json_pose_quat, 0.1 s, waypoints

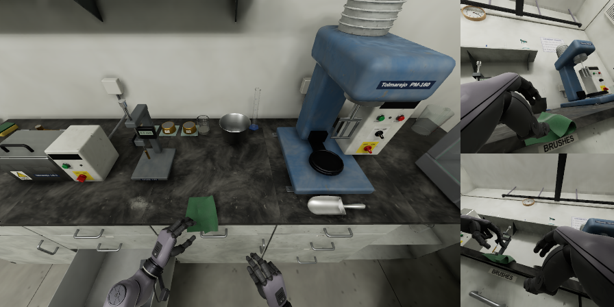R 395 -70 800, 79 57 -22, 26 0 96, 55, tips 15 12 124, 24 81 125, 5 82 125, -11 40 66, -27 38 59. L 485 136 861, 63 -67 -40, -54 0 -84, 46, tips 15 -16 124, 23 -77 125, 5 -77 125, -11 -40 66, -27 -38 60. Base. Head 0 46. Camera 241 0 1505, 70 0 -72, 0 -100 0
{"right": {"position": [0.395, -0.070, 0.800], "rotation": [0.243, 0.408, 0.666, 0.576], "gripper": 0.055, "thumb": [0.015, 0.012, 0.124], "index": [0.024, 0.081, 0.125], "middle": [0.005, 0.082, 0.125], "ring": [-0.011, 0.040, 0.066], "little": [-0.027, 0.038, 0.059]}, "left": {"position": [0.485, 0.136, 0.861], "rotation": [0.096, -0.459, 0.700, -0.539], "gripper": 0.046, "thumb": [0.015, -0.016, 0.124], "index": [0.023, -0.077, 0.125], "middle": [0.005, -0.077, 0.125], "ring": [-0.011, -0.040, 0.066], "little": [-0.027, -0.038, 0.060]}, "base": [0.000, 0.000, 0.000], "head": [0.001, 0.799]}

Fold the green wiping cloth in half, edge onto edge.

{"right": {"ring": [-0.012, 0.040, 0.066]}, "left": {"position": [0.482, 0.141, 0.851], "rotation": [0.144, -0.420, 0.691, -0.570], "gripper": 0.045, "index": [0.023, -0.076, 0.125], "middle": [0.005, -0.076, 0.125]}}
